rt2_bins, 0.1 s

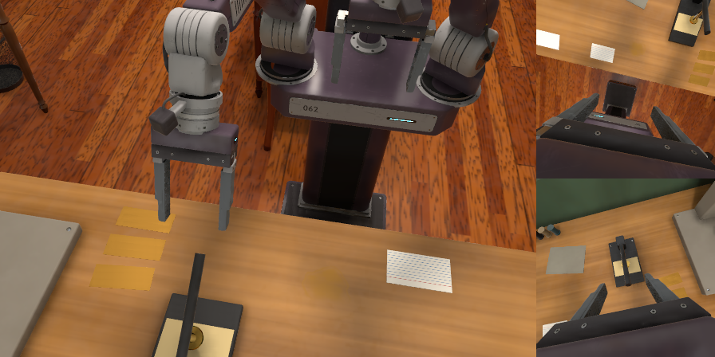R 599 -251 1133, 43 0 -90, 0 -100 0, 80. L 344 -11 1226, 0 0 -100, 0 -100 0, 110. Camera 986 -76 1728, -62 -10 -78, -17 98 1

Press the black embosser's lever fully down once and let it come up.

0 125 128 131 128 127 128 0 128 128 128 128 128 128 0
